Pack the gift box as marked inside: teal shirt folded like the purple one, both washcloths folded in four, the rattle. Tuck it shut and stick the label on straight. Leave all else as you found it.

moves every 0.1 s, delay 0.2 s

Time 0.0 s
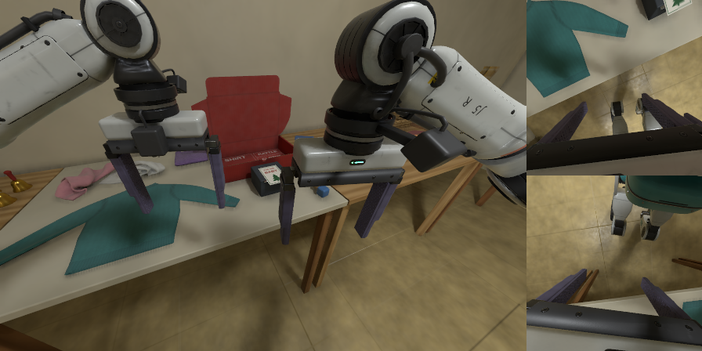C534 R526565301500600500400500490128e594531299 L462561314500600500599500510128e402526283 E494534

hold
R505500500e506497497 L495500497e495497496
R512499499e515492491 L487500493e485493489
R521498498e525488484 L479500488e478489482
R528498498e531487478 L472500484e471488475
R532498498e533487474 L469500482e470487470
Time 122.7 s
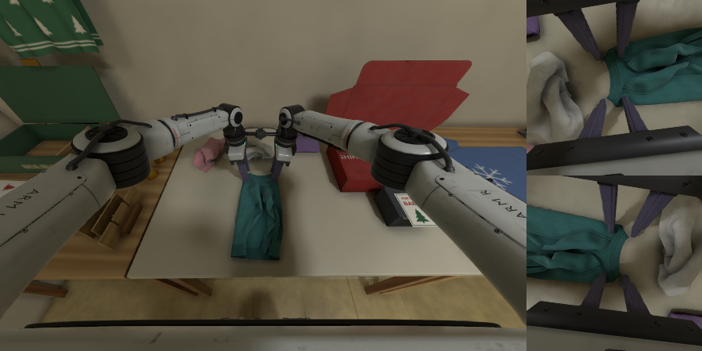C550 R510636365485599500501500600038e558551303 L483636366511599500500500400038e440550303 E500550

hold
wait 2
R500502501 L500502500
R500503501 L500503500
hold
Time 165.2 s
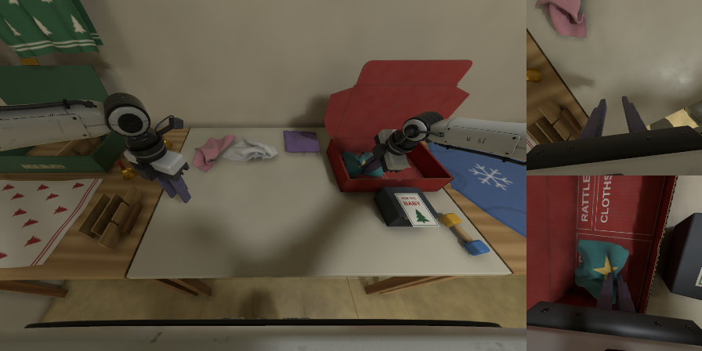C550 R598629364500596528499528404008e618535278 L439611322500600500594500465037e381529277 E500550

R500504496
hold
hold
hold
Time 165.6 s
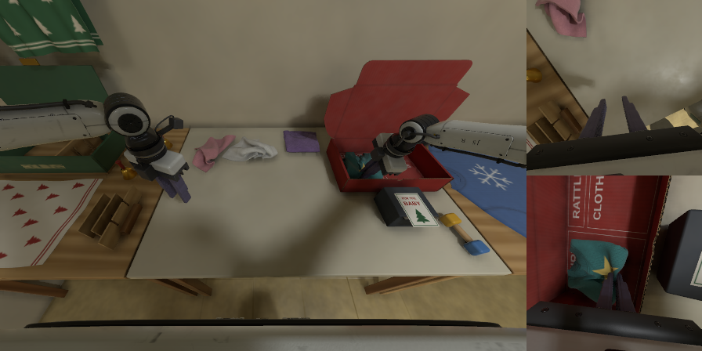C550 R598631362500597525499525403008e618536279 L439611322500600500594500465037e381529277 E500550

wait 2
R500501497496500500500
R501503493493500499500
R501504492491500499500
R501503492491500500500
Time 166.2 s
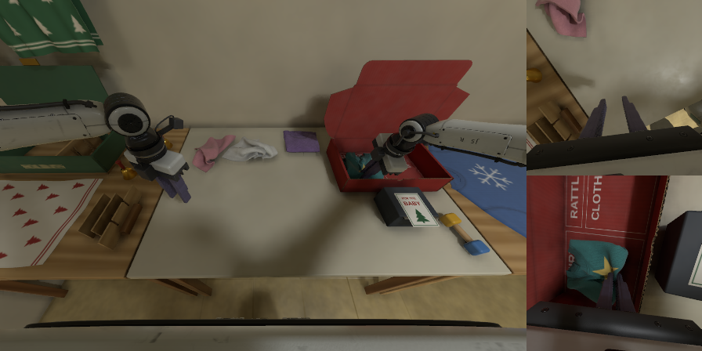C550 R598632360500598520499520402008e617536280 L439611322500600500594500465037e381529277 E500550

R500501495
R499501498498500500500
hold
hold
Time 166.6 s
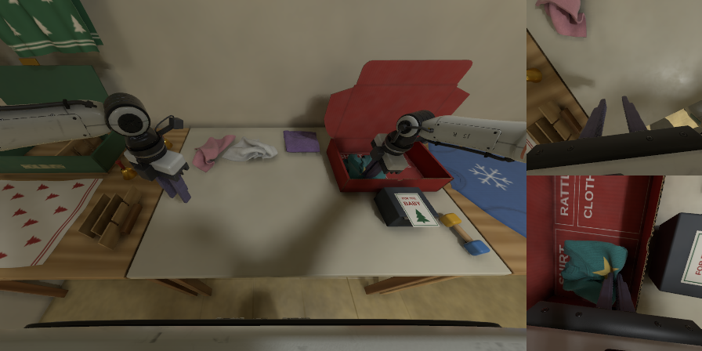C550 R598632358500599513500513401008e614537282 L439611322500600500594500465037e381529277 E500550

hold
R501500500498501500516
R501500500497501500518
R500499500497500500500
R500497501498500500500
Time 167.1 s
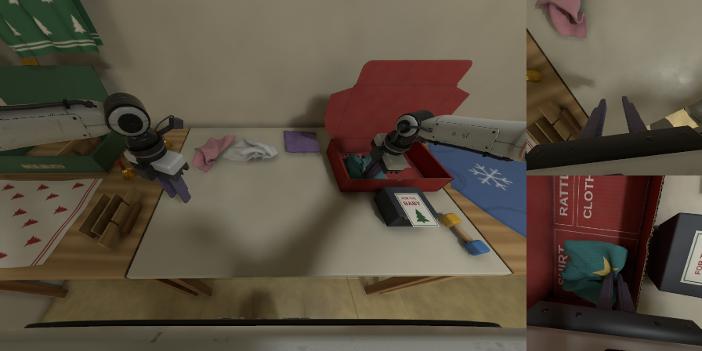C550 R598632358500599511499511401009e613537283 L439611322500600500594500465037e381529277 E500550

hold
hold
hold
hold
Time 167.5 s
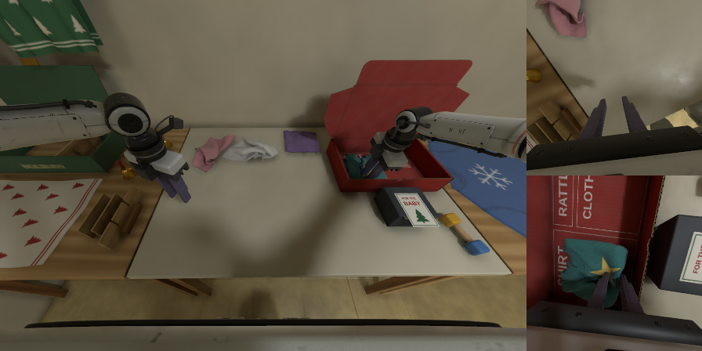C550 R598632358500600509499509400026e612537284 L439611322500600500594500465037e381529277 E500550

hold
R500495500
R500489499
R500484499
R499481500500499501500
R499480500
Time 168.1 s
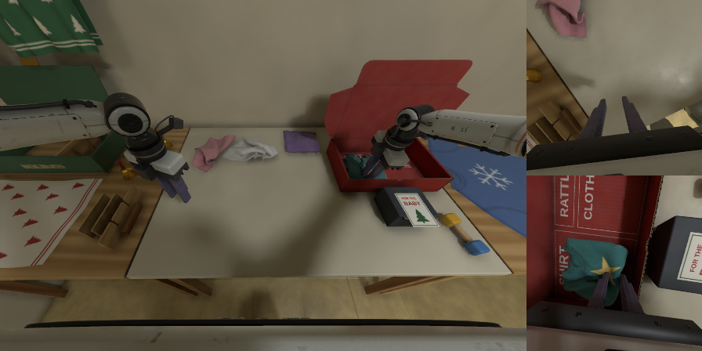C550 R598629358500600509499509400026e614535283 L439611322500600500594500465037e381529277 E500550

R499479500500500500504
R498480500501500500500e502487498
R497480502502500500500
R495481503503500500500
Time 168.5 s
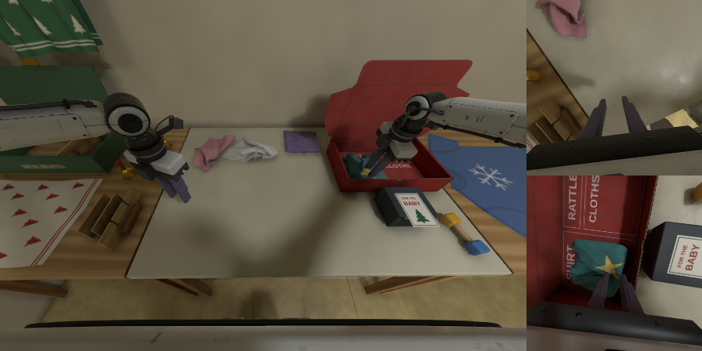C550 R598620358500600509499509400026e615530282 L439611322500600499594500465037e381528277 E500550

R493481504503500500500
R493482505503500500500
R494484505503500500500
R495488503502500500500
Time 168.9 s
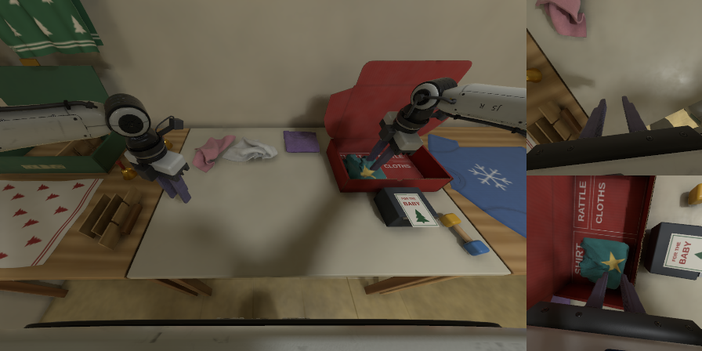C550 R596611360500599514500514401030e616527280 L439611322500600499594500465037e381529277 E500550

R497491503502500500503
hold
hold
R500500500499500500497
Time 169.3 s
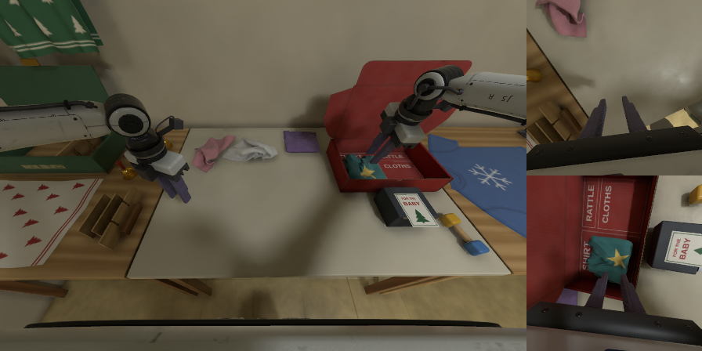C550 R594607361500599517500517401030e616525279 L439611322500600499594500465037e381529277 E500550

hold
hold
hold
hold
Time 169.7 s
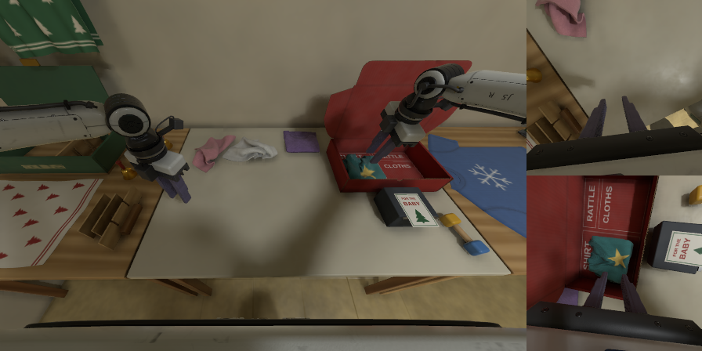C550 R594606361500599516500516401033e616525280 L439611322500600500594500465037e381529277 E500550

hold
hold
R497497496500496500500 L500501504500503500500
R495494491500491500504 L499501508500506500503
R494490487500486500500 L500501512500510500500
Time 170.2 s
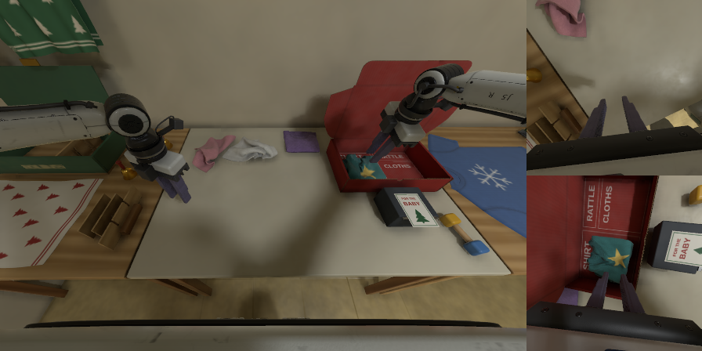C550 R594606361500599516500516401028e616525279 L439611323500600500593500464037e381529277 E500550

R493488484500483500506 L500501515501512500500
R492487483499482500500 L500502515501513500500
R492487483499482500500 L500502514500514500493
R491488484499482500500 L500502513500514500500
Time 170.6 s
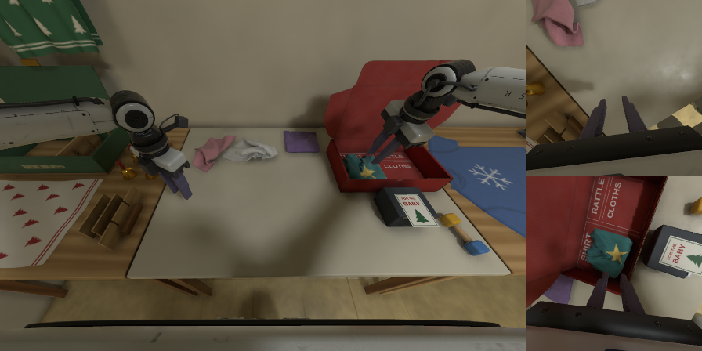C550 R591602355497599516522516404034e620524274 L439612328500600500587500450040e384529280 E500550

R490491484499482500504 L500502513501513500492e506499506
R489493485499482500500 L500502512501513500500e506496505
R490495485499482499500e503498494 L500501511501513500500e506499506
R491497486499482499500 L501501510500511500500
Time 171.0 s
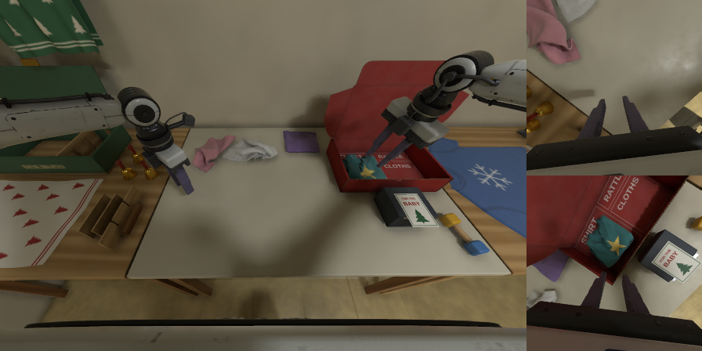C550 R587597348493599514548515413038e623523270 L439613334500600500574500433033e387529283 E500550

R491498487500482499500 L500501509500509500500
R491501488501482498500 L500503508500507500500
R491500490502482498505 L501502508501505500500
R491500491502482498500 L501502508501504500503
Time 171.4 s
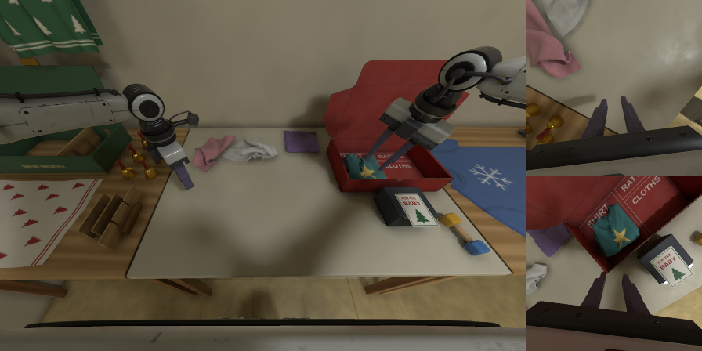C550 R583596342491599511570514430038e625522268 L439613338500600500563500422032e389530285 E500550

R490500491502483498503 L500501507500505500500
R489500491502483498500 L500502507500505500500
R489500492502482497500 L500502506500504500494
R490500493502482497500 L501502506500504500500
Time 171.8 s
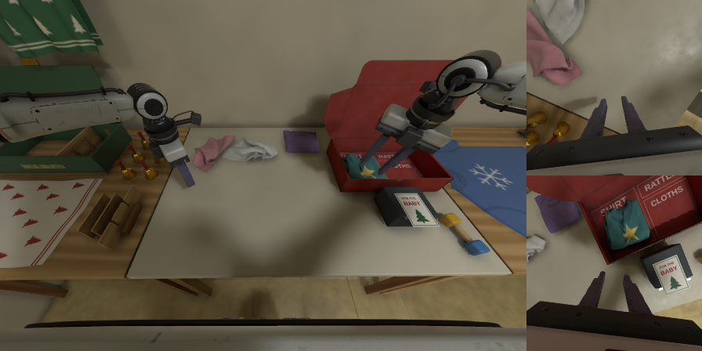C550 R578596338492599513587513452043e626523267 L439614341500600500557500418035e391531286 E500550

R489500493501482498500 L501501506501504500493
R489500493501482498500e499495500 L500501505501505500500
R490500493502482498500e499496500 L500501505500505500500
R490500492502483498500 L501501505500504500500
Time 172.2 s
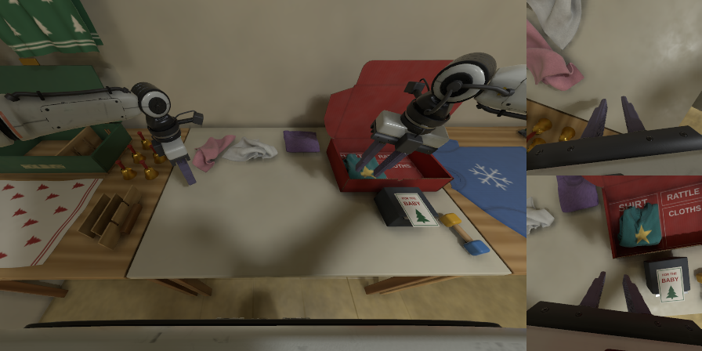C550 R574596334492599513597511478041e625522267 L439614344500600501551501414028e392531287 E500550

R490501492502483498503 L501501505500504500500
R490501493502482497500 L500502505500505500500
R489500494502482497500 L500502504500505500503
R489500494502482498500 L500502504500504500500
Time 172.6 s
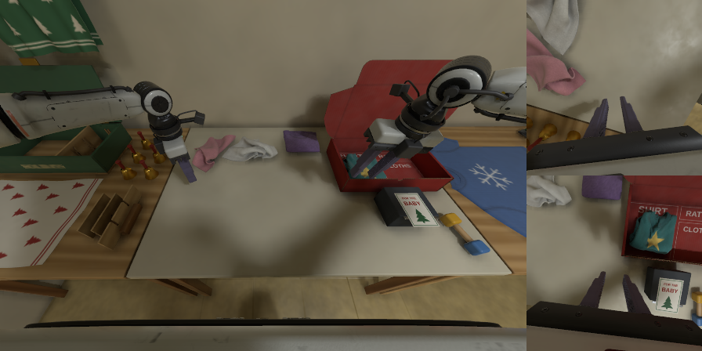C550 R569596331492599514600507505041e625522267 L439615346500600500545500411028e393532289 E500550

R490500494502482498500 L500502505500504500500
R490500493502483498500 L501502505500504500497
R489499493502483498500 L501501504501505500494
R489499493502482499500 L500501505501504500500
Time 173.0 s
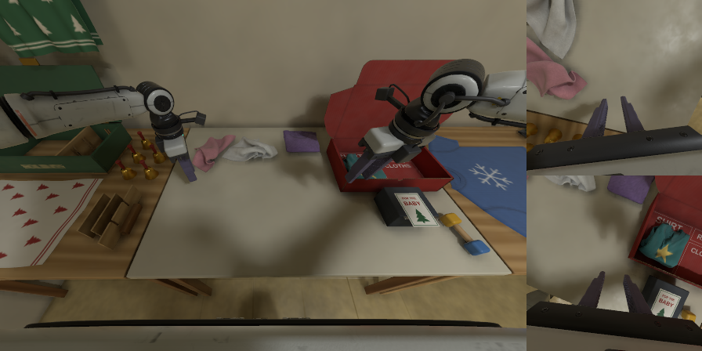C550 R565596328492599515595503532044e625522268 L439616348500600500539500408031e395533290 E500550

R490500493502482501500 L500502505500503500500
R489501493502483502505e504501495 L501502505500503501504
R489501493502483503503e504500494 L501502505
R488501493502482504500 L500503505500502500500
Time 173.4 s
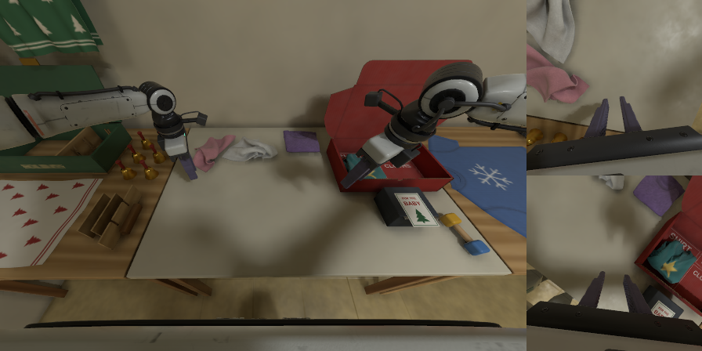C550 R560596325488598516583501557044e626522267 L440617350500600500533500406025e397533291 E500550

R488502492502482504504 L500503505500502500500
R488503492502483504500 L500502505500502500500
R488503493502483505500 L500503504500502500500
R487503493502483505500 L500504504500502500500
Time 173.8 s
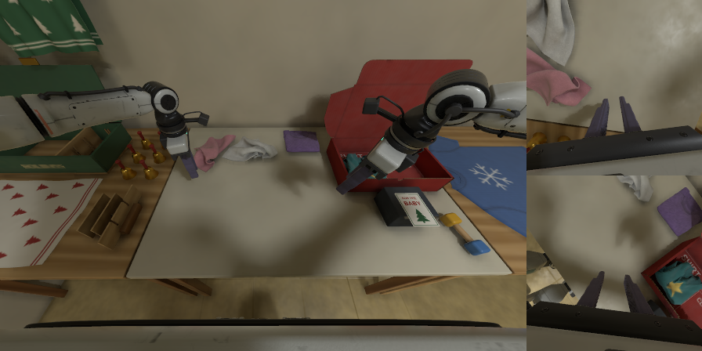C550 R555596322479597515564502577047e627524265 L440617352500600500530501405025e398534292 E500550

R488503493503483504500 L500504505500502500500
R488503493503482504505 L500503505501502500500
R488504493502482504500 L500503504501502500500
R488505493502483504500 L501503503500502500500
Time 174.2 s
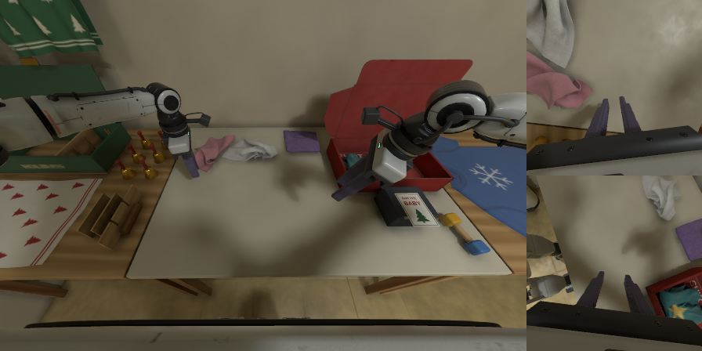C550 R549597319469594512542502591053e628527264 L440619354500600500528500404025e400535293 E500550

R488505493502483504500 L501503503500502500500
R490504493502484504500e499501502 L500503503500502500500
R491503494502486503500 L500503503500502500500
R493502495502489502503 L500502503
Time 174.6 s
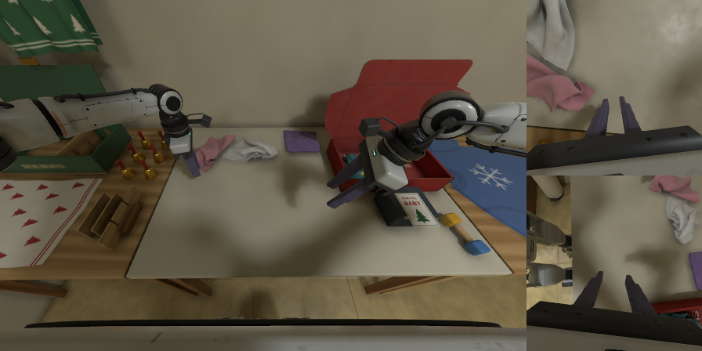C550 R544600316461592505516501599053e628528265 L440620356500600501524501403025e401536294 E500550

R495501497501492502500 L500501502500501500500
R497500498
R499501499500499500496
L500500501
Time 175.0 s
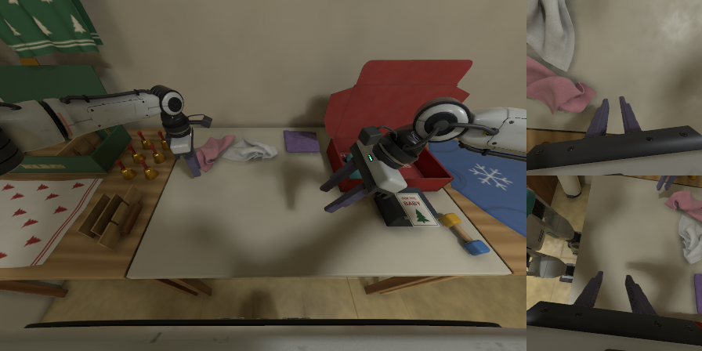C550 R541600314458591501501499600056e627529266 L440621357500600501522501403025e402537294 E500550

R500500500
R500500500500500500505
R500500500500500500514
hold
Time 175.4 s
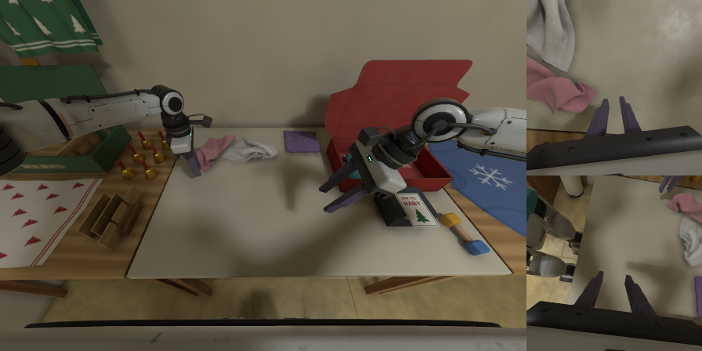C550 R541601314458591501501499600051e627529266 L440621357500600501522501403025e402537294 E500550

hold
B504500500
R500500500500500500486 B517500500
B531500500
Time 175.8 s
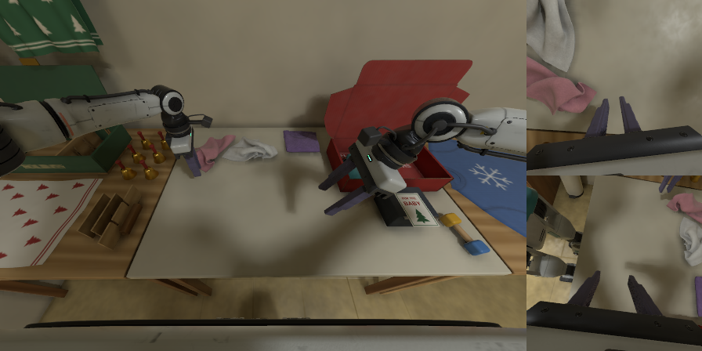C550 R541601314458591501501499600065e627529266 L440621357500600501522501403025e402537295 E500550

B539500500
R500501502 B536500500
B524500500
hold
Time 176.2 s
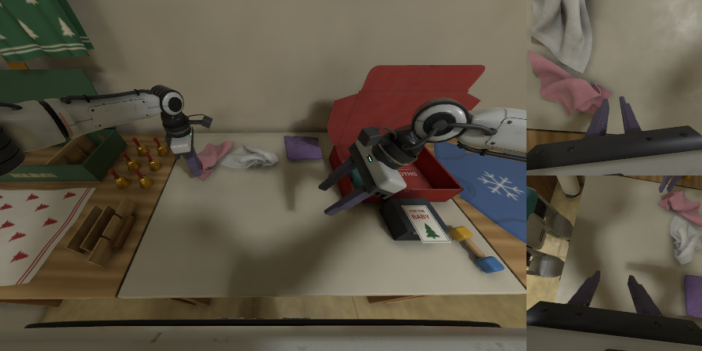C551 R541601314458591501501499600051e627529265 L440621357500600500523500403025e402537294 E500550

hold
hold
hold
hold
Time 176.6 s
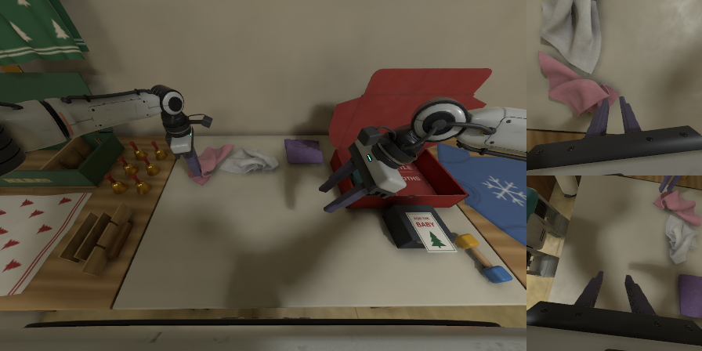C550 R541601314458591501501499600051e627529266 L440621357500600501522501403025e402537295 E500550

L500500500
hold
hold
L499509500
